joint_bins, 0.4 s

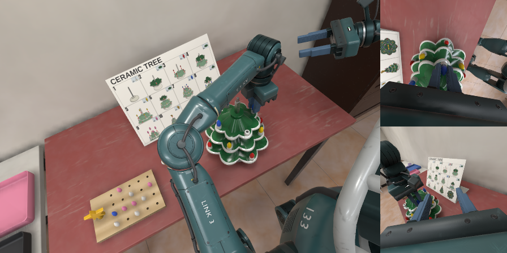R joints 113 82 -90 111 -46 40 -32, 484 -246 1111, 59 76 -26, 79 -61 0, 56. L joints 116 1 -94 72 -64 94 -19, 443 -64 993, 0 -1 -100, -100 0 0, 14. Torso joints 259. Base. Camera 128 231 1518, 56 -13 -82, -43 -89 -15

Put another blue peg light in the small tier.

128 128 128 128 128 128 128 129 127 128 127 129 127 127 128 22 128 128 128 128
